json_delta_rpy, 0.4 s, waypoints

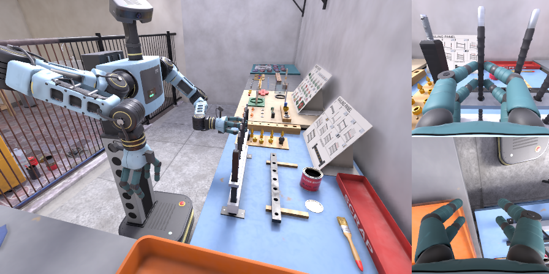R 272 -459 222, 0 1 -100, 18 98 0, 59, tips 19 -38 131, 19 37 131, -19 37 131, -19 -37 131. L 545 1 217, 100 -5 -1, -5 -100 0, 6, tips 19 12 131, 19 -10 132, -19 -10 132, -19 12 131. Base. Camera 557 -865 618, -20 86 -47, 98 21 -3

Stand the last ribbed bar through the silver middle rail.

{"right": {"position": {"x": -0.2, "y": 0.1, "z": 0.5}, "thumb": {"thumb_x": 0.0, "thumb_y": -0.2, "thumb_z": 0.0}, "index": {"index_x": 0.0, "index_y": 0.4, "index_z": 0.0}, "middle": {"middle_x": 0.0, "middle_y": 0.4, "middle_z": 0.0}, "ring": {"ring_x": 0.0, "ring_y": -0.4, "ring_z": 0.0}}, "left": {"position": {"x": 0.2, "y": -0.6, "z": 1.4}, "rotation": {"roll": -0.1, "pitch": -0.4, "yaw": -0.2}, "grip": 0.10, "thumb": {"thumb_x": 0.0, "thumb_y": 3.3, "thumb_z": 0.0}, "index": {"index_x": 0.0, "index_y": -3.5, "index_z": 0.0}, "middle": {"middle_x": 0.0, "middle_y": -3.5, "middle_z": 0.2}, "ring": {"ring_x": 0.0, "ring_y": 3.1, "ring_z": 0.1}}, "base": {"forward": -0.1, "left": 0.0, "turn_left": 0.0}}
